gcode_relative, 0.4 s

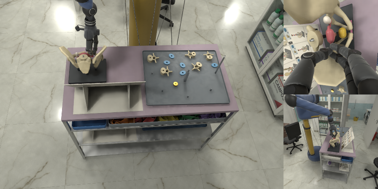R 183 -760 1061, 18 -23 -96, -59 75 -29, 0, tips 0 -5 176, 15 7 177, -15 6 178. Base. Camera 1033 -1203 2159, -34 38 -86, 66 75 6

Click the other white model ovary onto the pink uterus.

G91 G1 X-0.3 Y0.2 Z-1.4 A0.0 B0.0 C0.0 S2.6
M100 (thumb) 0.0 -14.2 1.2
M100 (index) 0.0 11.9 1.1
M100 (middle) 0.0 11.5 1.3
